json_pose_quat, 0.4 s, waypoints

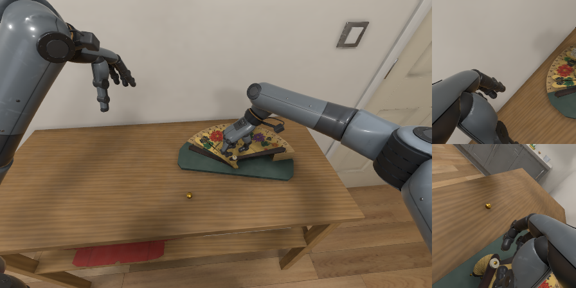R 591 12 87, 0 0 -100, -39 92 0, 13, tips 17 25 107, 26 65 108, 6 44 74, -13 40 66. L 516 319 345, 0 0 -100, -100 0 0, 96, tips 17 13 122, 29 -106 123, 6 -107 125, -18 -107 121. Base. Head 8 45. Camera 130 12 593, 70 10 -71, 14 -99 0
{"right": {"position": [0.591, 0.012, 0.087], "rotation": [0.001, 0.200, -0.980, -0.001], "gripper": 0.013, "thumb": [0.017, 0.025, 0.107], "index": [0.026, 0.065, 0.108], "middle": [0.006, 0.044, 0.074], "ring": [-0.013, 0.040, 0.066]}, "left": {"position": [0.516, 0.319, 0.345], "rotation": [0.000, 0.707, -0.707, 0.000], "gripper": 0.096, "thumb": [0.017, 0.013, 0.122], "index": [0.029, -0.106, 0.123], "middle": [0.006, -0.107, 0.125], "ring": [-0.018, -0.107, 0.121]}, "base": [0.000, 0.000, 0.000], "head": [0.145, 0.791]}

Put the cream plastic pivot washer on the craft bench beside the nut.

{"right": {"position": [0.591, 0.012, 0.083], "thumb": [0.017, 0.026, 0.108], "index": [0.026, 0.067, 0.109], "middle": [0.006, 0.044, 0.075]}, "left": {"position": [0.515, 0.319, 0.345]}}
